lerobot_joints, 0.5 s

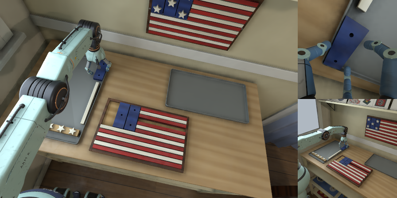R joints 3 80 19 0 76 -89, 714 -33 874, 0 0 -100, 6 100 0, 80, tips 0 -48 147, 42 24 146, -42 24 146. Torso joints 320. Base. Camera 160 -308 1647, 47 -3 -88, 14 -99 10
{"j1.pos": 2.7, "j2.pos": 79.9, "j3.pos": 19.5, "j4.pos": 0.2, "j5.pos": 76.3, "j6.pos": -89.0, "grip.pos": 56, "thumb_x.pos": 0.0, "thumb_y.pos": -48.1, "thumb_z.pos": 146.7, "index_x.pos": 42.0, "index_y.pos": 24.0, "index_z.pos": 146.4, "middle_x.pos": -41.5, "middle_y.pos": 23.7, "middle_z.pos": 146.1, "t1.pos": 319.5, "forward.pos": 0.0, "left.pos": 0.0, "turn_left.pos": 0.0}

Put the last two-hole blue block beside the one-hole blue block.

{"j1.pos": 2.0, "j2.pos": 80.0, "j3.pos": 19.6, "j4.pos": 0.2, "j5.pos": 76.0, "j6.pos": -88.4, "grip.pos": 56, "thumb_x.pos": 0.0, "thumb_y.pos": -48.4, "thumb_z.pos": 146.6, "index_x.pos": 41.9, "index_y.pos": 23.6, "index_z.pos": 146.5, "middle_x.pos": -41.7, "middle_y.pos": 24.3, "middle_z.pos": 146.2, "t1.pos": 319.5, "forward.pos": 0.1, "left.pos": 0.1, "turn_left.pos": 0.0}
